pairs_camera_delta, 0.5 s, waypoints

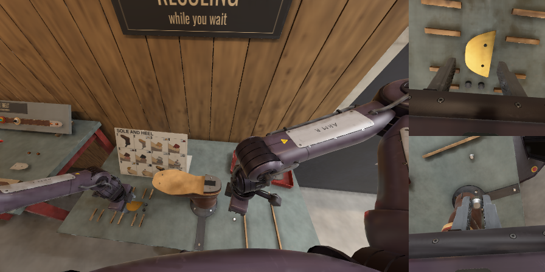R 111 243 493, 0 68 73, -33 69 -64, 17. L -382 347 696, 0 68 74, 9 -73 67, 62. Base. Camera 798, 0 -68 -74

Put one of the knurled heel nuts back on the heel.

R: position x=-34 y=-51 z=+5 rotation rx=-0.1 ry=-33.4 rz=-35.8 grip=-17 | L: position x=+0 y=-1 z=+0 | base forward=+0 left=+0 turn_left=+0.0
